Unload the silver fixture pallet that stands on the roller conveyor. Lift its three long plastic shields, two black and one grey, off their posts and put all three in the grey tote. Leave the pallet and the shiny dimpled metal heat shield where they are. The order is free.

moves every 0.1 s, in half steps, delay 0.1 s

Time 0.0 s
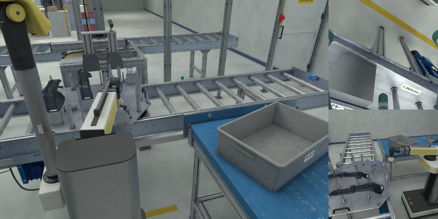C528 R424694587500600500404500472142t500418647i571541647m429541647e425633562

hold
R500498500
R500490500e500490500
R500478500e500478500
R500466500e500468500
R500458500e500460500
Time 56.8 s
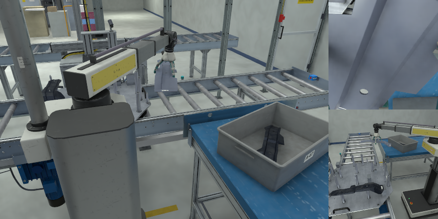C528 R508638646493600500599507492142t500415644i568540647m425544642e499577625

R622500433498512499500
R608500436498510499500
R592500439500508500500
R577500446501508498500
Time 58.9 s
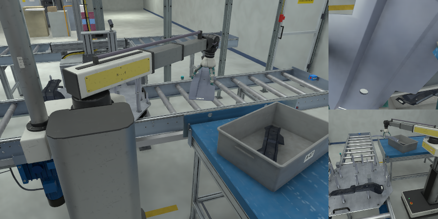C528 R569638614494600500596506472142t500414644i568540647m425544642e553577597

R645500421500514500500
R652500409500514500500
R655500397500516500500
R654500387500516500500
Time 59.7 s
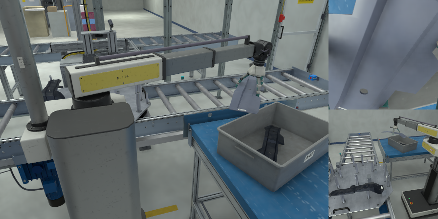C528 R630638571492600501587507452142t500415644i568540647m426544642e610577562

R608498378500514500500
R593500388498510499500
R577500402498508499500
R560500415498508499500
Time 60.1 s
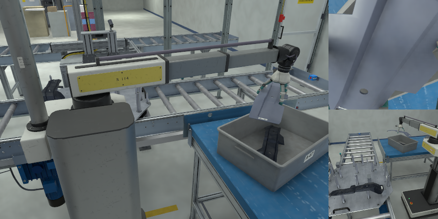C528 R652638547493600501583507445142t500415644i568540647m426544642e631577539

R544498433500506500500
R529500455500504500500
R516500477
hold
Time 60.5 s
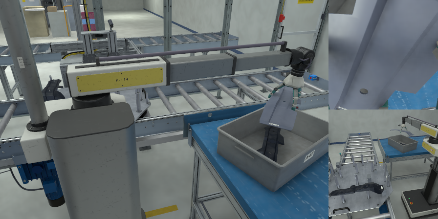C528 R660638534493600502581507441142t500415644i568540647m426544642e641577526

hold
hold
R498502499
R498510499e500512500
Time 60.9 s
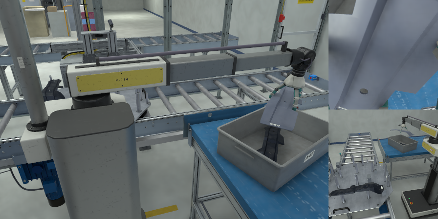C528 R661638534493600501581507441142t500415644i568540647m426544642e641577526

R500520500e500524500
R500532500e502534501
R499540502e500540500
R497548501e500544500
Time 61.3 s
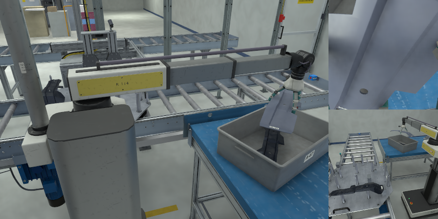C528 R661643534493600501581507441142t500415644i568540647m426544642e641581526

R500556500e498546499
R500558500e500546500
R500558500e500546500
R498556499e500546500
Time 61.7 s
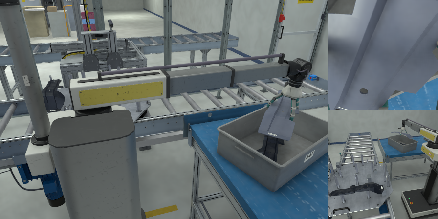C528 R661653534493600501581506441142t500415644i568540647m426544642e641590526

R498556499e501546498
R500558500e500546500
R500558500e500546500
R500558500e500546500
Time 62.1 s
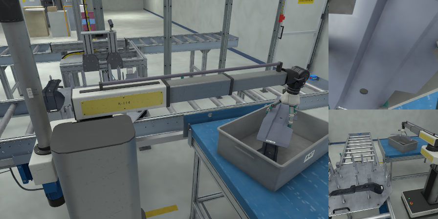C528 R661663534493600501581506441142t500415644i568540647m426544642e641600526

R498558499e500546500
R500556500e500546500
R500556500e500546500
R500558500e500546500
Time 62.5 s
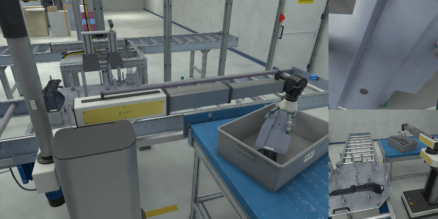C528 R661673534493600501581506441142t500415644i568540647m426544642e641610526

R498558499e500546500
R498558499e500546500
R500558500e500546500
R500558500e500546500
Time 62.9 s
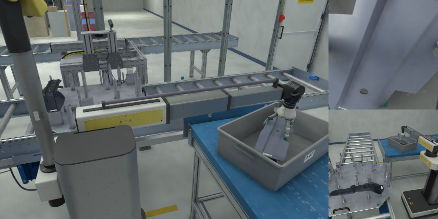C528 R661683534493600501581506441142t500415644i568540647m426544642e641620526

R499558502e500546500
R499558502e500546500
R500556500e500546500
R500552500e501546498
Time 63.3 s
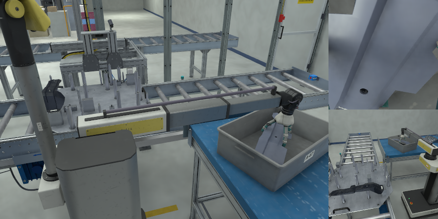C528 R661693534493600501581506441142t500415644i568540647m426544642e641630526

R498544499e503546499
R498532499e501534498
R500516500e501518498
Re501506498
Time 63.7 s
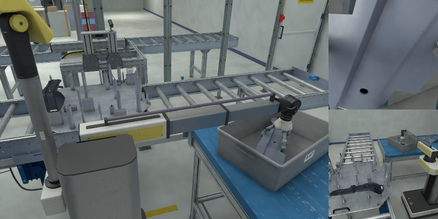C528 R661701534493600501581507441142t500415644i568540647m426544642e641639526

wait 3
R498500499
hold
hold
R500502500
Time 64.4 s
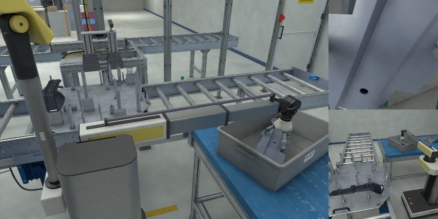C528 R660701534493600501581507441142t500415644i568540647m426544642e641640526

R500504500
R500504500
R500504500
R500506500
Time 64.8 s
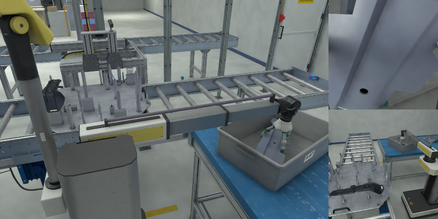C528 R661702534493600501581507441142t500415644i568540647m426543642e641641526

R500506500
R498508499
R500508500
R499508502
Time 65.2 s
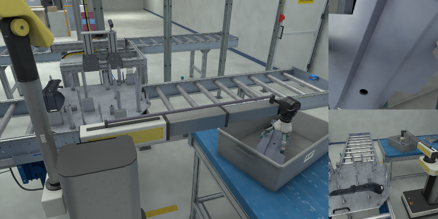C528 R660703534493600501581507441142t500415644i568540647m425543642e641642526

R499508502e501510498
R499510502e499512497
R500496500500500500500e500498500
Re500494500
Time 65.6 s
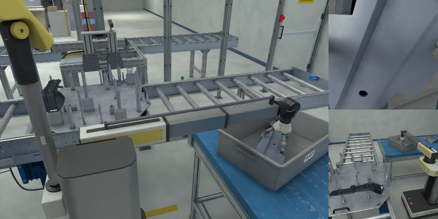C528 R660705534492600501581507441142t500415644i568540647m424544641e642644526

Rt500510504i490494504m511494506
hold
hold
R500502500t500507503i496495502m504495503
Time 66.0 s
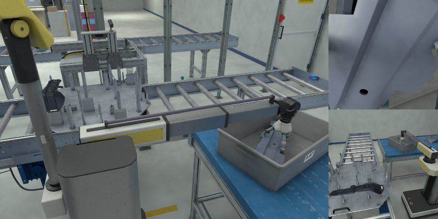C528 R660704534492600500581506441142t500414644i564541648m428544644e641643526

Rt500502501i501498500m500499500
Rt500500501i502500499m498500499
Rt500500501i502500500
Rt500500501i502500500m499499500
Rt500501500m499499500
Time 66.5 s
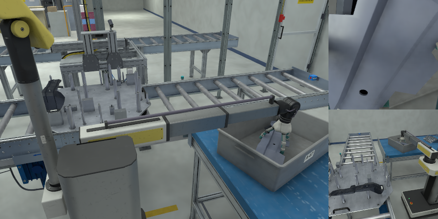C528 R660704534492600500581506441142t500411643i568543647m425546642e641643526

Rt500499498i504500499m496501500
Rt500496497i508502496m494502498
Rt500494494i513504492m493502496
Rt500493495i514505491m492502495
Rt500492494i511506491m494503494
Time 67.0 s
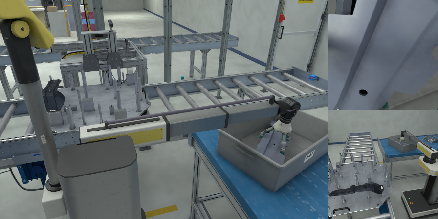C528 R660704534492600500581506441142t500407639i577545642m418548640e641643526

Rt500491494i510506492m494504494
Rt500490492i510506493m493505494
Rt500491493i510506493m490505493
Rt500494495i507504495m493504495
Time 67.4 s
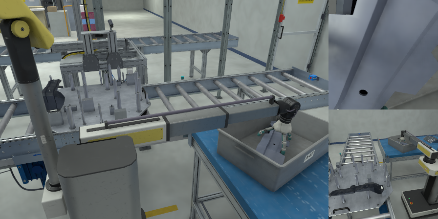C528 R660704534492600501581506441142t500395631i590552633m410552633e641643526

hold
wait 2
R500498500
R500494500
R500486500e500486500
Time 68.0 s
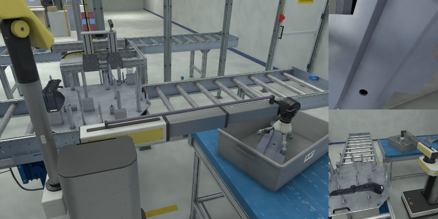C528 R660704534492600501581506441142t500391627i595555629m405555629e641643526

R500476500e500476500
R500464500e500466500
R500456500e500458500
R500448500e502454501
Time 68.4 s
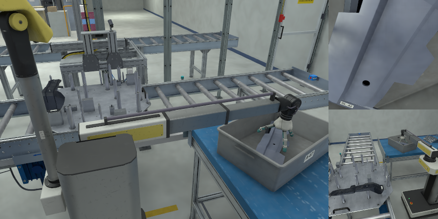C528 R660698534492600501581506441142t500391627i595555629m405555629e641639526

R500442500e502454501
R500440500e503454499
R500438500e502454501
R500440500e500454500
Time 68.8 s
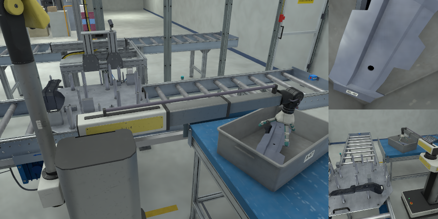C528 R661688534492600501581507441142t500391627i595555629m405555629e642629526

R500442500e500454500
R500438500e500454500
R500438500e500454500
R500440500e500454500
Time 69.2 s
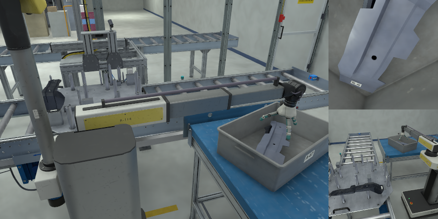C528 R661678534492600501581507441142t500391627i595555629m405555629e642619526

R498440499e500454500
R498440499e500454500
R500440500e500454500
R500440500e500454500
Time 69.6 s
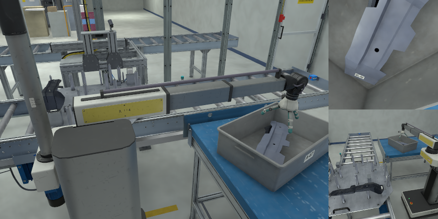C528 R660668534492600501581507441142t500391627i595555629m405555629e642609526

R499442502e500454500
R499440502e500454500
R500440500e500454500
R500440500e500454500
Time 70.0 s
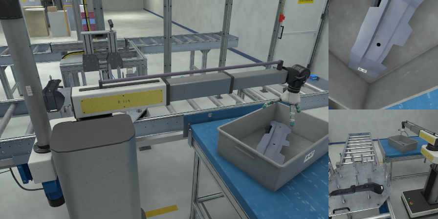C528 R660658534492600501581507441142t500391627i595555629m405555629e642599526

R500442500e500454500
R500440500e500454500
R500440500e500454500
R500442500e500454500
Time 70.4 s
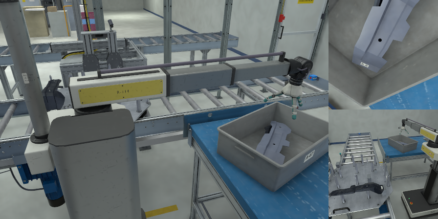C528 R661648534492600501581507441142t500391627i595555629m405555629e642589526

R500446500e498454499
R500456500e497456501
R498468499e497470501
R498484499e498484499
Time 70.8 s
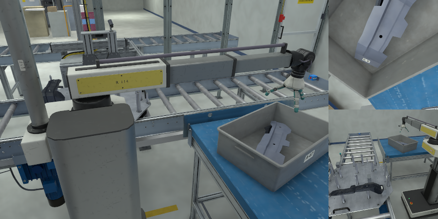C528 R661639534492600501581506441142t500391627i595555629m405555629e642579526

R500496500
hold
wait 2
R499500502
R496500507500498500500
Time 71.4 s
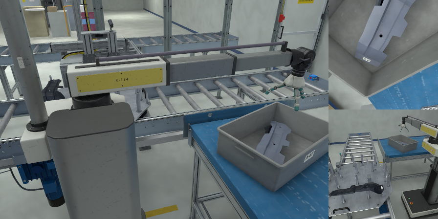C528 R661638534492600501581506441142t500391627i595555629m405555629e641577526

R489500519500494500500
R477500535500490500500
R466500552501486498500
R456500567503480499500
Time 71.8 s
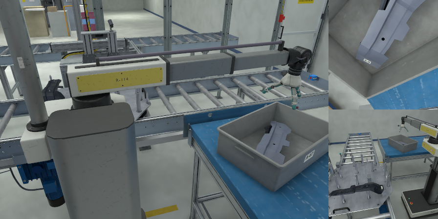C528 R657638539492600500584506445142t500391627i595555629m405555629e639577530

R445500581503476499500
R434500595503472499500
R421500604503468499500
R409500613503464499500
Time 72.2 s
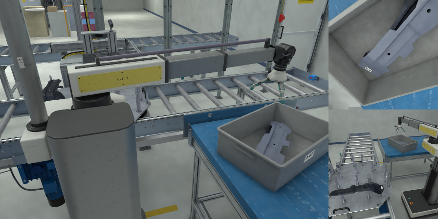C528 R645638557493600501592507462142t500391627i595555629m405555629e629577544

R397500618503460499500
R387500623503456499500
R374500625504454500500
R362500625504452500500
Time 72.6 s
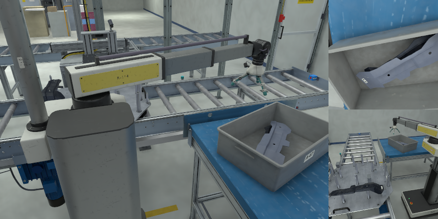C528 R624638582494600500599506490142t500391627i595555629m405555629e609577565

R354500623504450500500
R347500616504450500500
R341500610504448500500
R336500603504448500500
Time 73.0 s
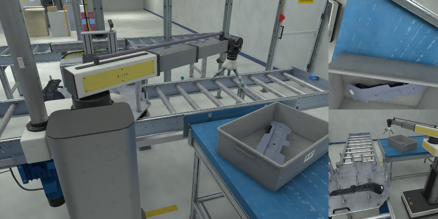C528 R593638607494600501596506526142t500391627i595555629m405555629e582577587

R334500594504448500500
R333500584504448500500
R332500574503450502500
R335500565503452502500
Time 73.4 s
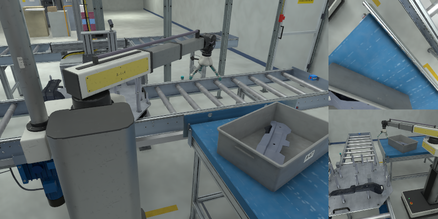C528 R559638626494600501580504560142t500391627i595555629m405555629e551577604

R342500555503454502500
R350500545504456500500
R360500535504458500500
R370500527503460502500
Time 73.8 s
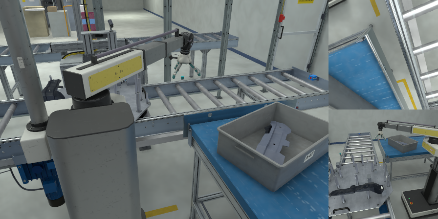C528 R526638637493600501556503583142t500391627i595555629m405555629e521577614

R380500522503464502500
R395500516503470502500
R409500511503474502500
R423500508502478501500
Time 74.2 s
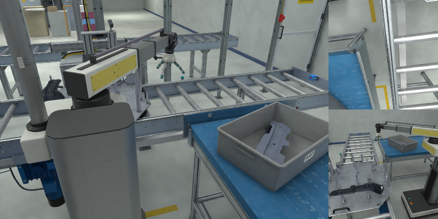C528 R502638641493600502534501594142t500391627i595555629m405555629e499577617

R439500505502482501500
R454500503502486501500
R471500501500490500500
hold
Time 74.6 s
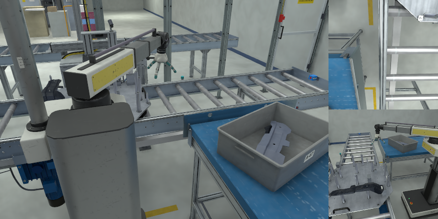C528 R491638642492600502522500598142t500391627i595555629m405555629e488577618

R497500501
hold
hold
R497500501
R492500505502498501500
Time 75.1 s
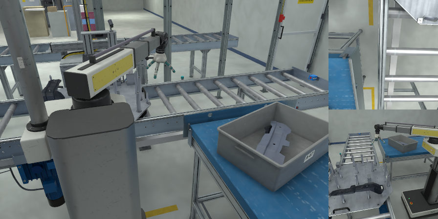C528 R490638642492600501521500598142t500391627i595555629m405555629e486577618

R482500510502494501500
R470500519500490500500
R456500527500484500500
R442500535502480501500
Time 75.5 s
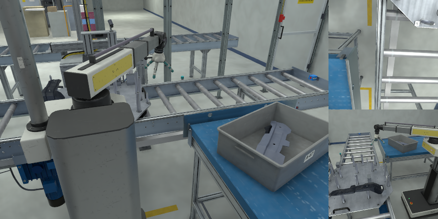C528 R486638644492600502517500599142t500391627i595555629m405555629e483577620

R428500539502476501500
R413500544502472501500
R399500549503466499500
R385500552504464500500
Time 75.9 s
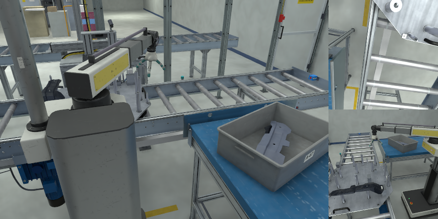C528 R472638652491600501500499600142t500391627i595555629m405555629e471577628

R373500552503460502500
R363500551503458502500
R350500548503456502500
R336500544505454503500
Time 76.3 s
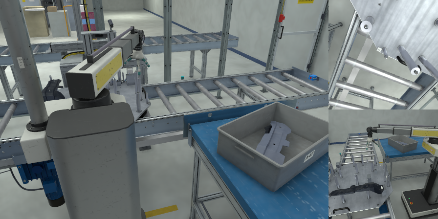C528 R446638663491600501472497596142t500391627i595555629m405555629e449577638

R328500539505450503500
R320500532503450502500
R315500525503450502500
R311498515505448503500
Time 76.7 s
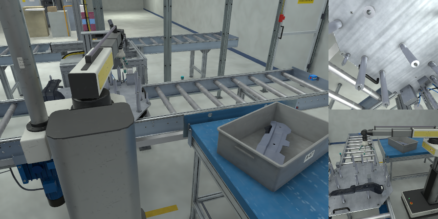C528 R411638672490599500441494581142t500391627i595555629m405555629e419577647

R308498506505448503500
R308498497505450503500
R310498491505452503500
R315498483503452502500
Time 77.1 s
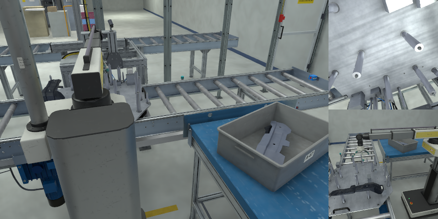C528 R371638674488599499416491553142t500391627i595555629m405555629e384577650

R322498475503452502500
R330500468503456502500
R340500463504460505500
R351498460504462505500
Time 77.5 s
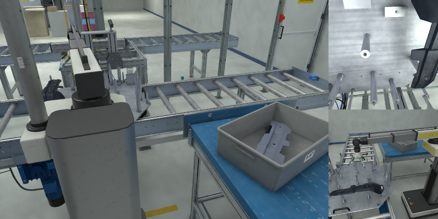C528 R334638669488599498403489522142t500391627i595555629m405555629e351577647

R364498458502464504500
R379498460502468501500
R394500462502472501500
R411500466502476504500
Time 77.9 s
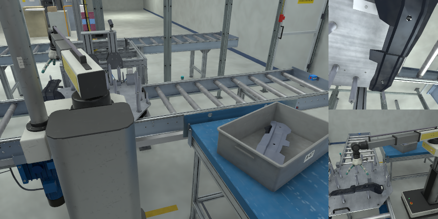C528 R305637661487599497401487496142t500391627i595555629m405555629e325577641

R428500469501482503500
R447500475502486501500
R464498486502490501500
R482498491
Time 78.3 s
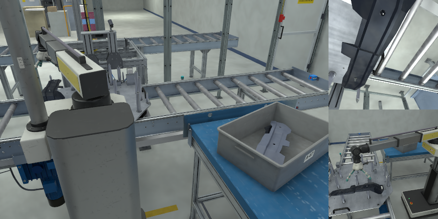C528 R289638654487599496403486482142t500391627i595555629m405555629e311577636

R493500496
hold
hold
hold
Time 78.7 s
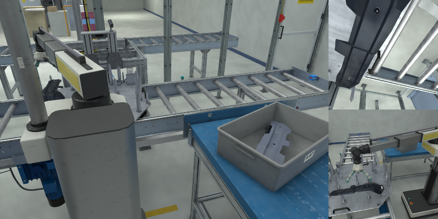C528 R286638653486599496403486480142t500391627i595555629m405555629e309577635

hold
R500508500e501508503
R500520500e501520503
R500536500e499534502
R500548500e499544502
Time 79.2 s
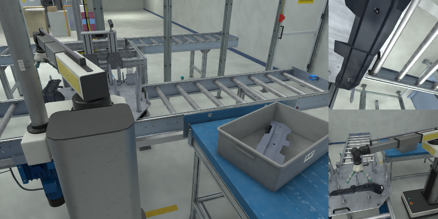C528 R286640653486599496403486480142t500391627i595555629m405555629e309579635

R500558500e496548502
R500560500e496546502
R500560500e496546502
R502558501e499546502
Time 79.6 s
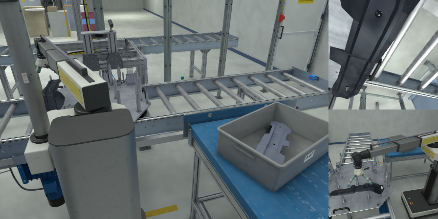C528 R286650653487599496403487480142t500391627i595555629m405555629e309588635

R502560501e499546502
R500558500e501546503
R500558500e499546502
R500560500e499546502
